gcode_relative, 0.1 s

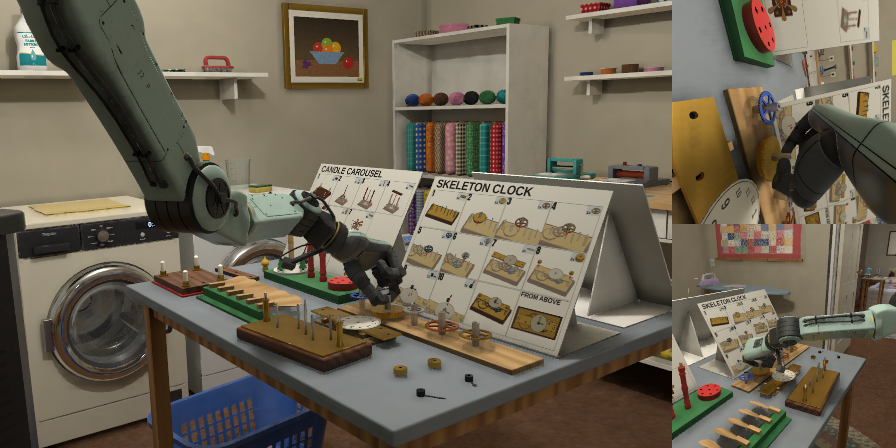R 743 -86 39, -2 -62 -79, 100 -9 4, 0, tips 22 42 128, 25 67 130, 8 52 78, -14 50 69. Base. Camera -456 -642 415, 86 49 -16, 49 -87 -3

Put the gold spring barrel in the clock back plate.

G91 G1 X0.2 Y0.1 Z2.1
